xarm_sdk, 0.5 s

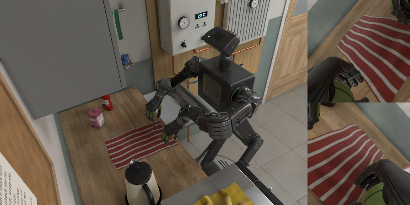R 393 -163 988, 1 0 -100, 97 23 1, 30, tips 15 24 124, 21 69 126, 4 69 125, -12 70 121, -27 72 109. L 391 35 984, 0 1 -100, -95 30 1, 30, tips 15 -24 124, 22 -70 125, 4 -69 126, -12 -70 122, -28 -72 109. Base. Camera 802 875 2002, -29 -73 -62, -90 43 -9
right.set_servo_cartesian([393.5, -163.0, 987.8, 179.3, 0.1, 103.6])
right.set_gripper_position(268)
right.move_thumb(14.9, 24.0, 124.2)
right.move_index(20.9, 69.2, 125.6)
right.move_middle(3.9, 69.3, 125.3)
right.move_ring(-12.4, 70.4, 121.2)
right.move_little(-27.0, 72.0, 109.0)
left.set_servo_cartesian([391.2, 34.8, 984.4, 179.7, 0.4, -107.3])
left.set_gripper_position(269)
left.move_thumb(14.8, -23.9, 124.2)
left.move_index(21.5, -69.5, 125.5)
left.move_middle(4.1, -69.1, 125.7)
left.move_ring(-12.2, -69.8, 121.8)
left.move_little(-27.8, -71.9, 109.0)
base.move(0.0, 0.0, 0.0)

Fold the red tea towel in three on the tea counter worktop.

right.set_servo_cartesian([384.7, -162.6, 986.6, 179.6, 0.1, 103.9])
right.set_gripper_position(264)
right.move_thumb(15.0, 23.9, 124.2)
right.move_index(20.7, 69.8, 125.6)
right.move_middle(3.9, 69.2, 125.3)
right.move_ring(-12.5, 70.3, 121.3)
right.move_little(-27.1, 72.6, 109.0)
left.set_servo_cartesian([382.8, 34.8, 983.8, 179.4, 0.4, -107.4])
left.set_gripper_position(270)
left.move_thumb(14.8, -23.9, 124.3)
left.move_middle(4.1, -69.0, 125.8)
left.move_ring(-13.0, -70.2, 121.7)
left.move_little(-27.8, -72.1, 109.0)
